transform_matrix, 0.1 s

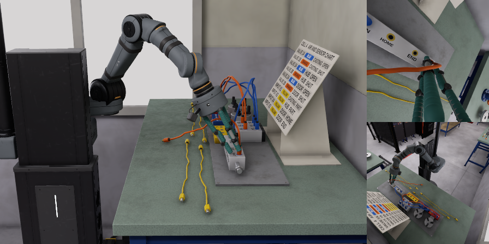R -167 -590 940, -10 -48 -87, -14 -86 49, 28. Base. Camera -1540 -414 1444, 96 -1 -29, -1 -100 -1
matrix: 0.986 -0.136 -0.099 -0.167 -0.167 -0.863 -0.477 -0.590 -0.021 0.486 -0.874 0.940; gripper: 0.028
base: 0.000 0.000 0.000

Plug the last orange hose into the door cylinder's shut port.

matrix: 0.986 -0.136 -0.099 -0.166 -0.167 -0.863 -0.476 -0.579 -0.020 0.486 -0.874 0.945; gripper: 0.029
